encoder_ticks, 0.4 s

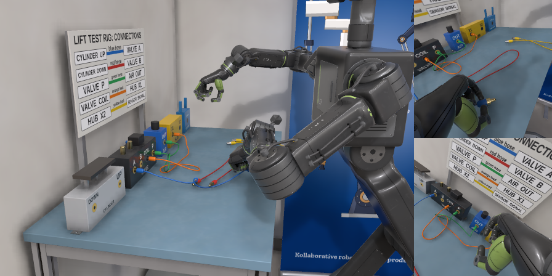R joints 125 92 -118 124 -104 53 -140, 437 -346 202, 13 21 -97, 99 0 14, 11, tips 18 29 106, 17 66 108, 6 43 74, -10 40 66, -21 39 60. L joints 59 27 -91 122 40 -52 66, 297 -92 25, -29 -31 -91, -73 69 0, 2, tips 18 -34 106, 18 -59 108, 6 -44 68, -10 -40 61, -21 -40 55. Torso joints 448. Base. Camera 427 1065 487, 1 -96 -29, -100 -1 0
3473,3099,700,3457,862,2648,456,11,18,29,106,17,66,108,6,43,74,-10,40,66,-21,39,60,2723,2354,1014,3432,2501,1460,2798,2,18,-34,106,18,-59,108,6,-44,68,-10,-40,61,-21,-40,55,448,0,0,2048

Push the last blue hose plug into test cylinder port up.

3473,3099,700,3458,862,2648,457,11,18,29,106,17,66,107,6,44,74,-10,40,66,-22,39,59,2725,2353,1015,3434,2505,1456,2800,0,18,-35,105,19,-56,107,6,-43,67,-10,-40,60,-21,-41,55,448,0,0,2048
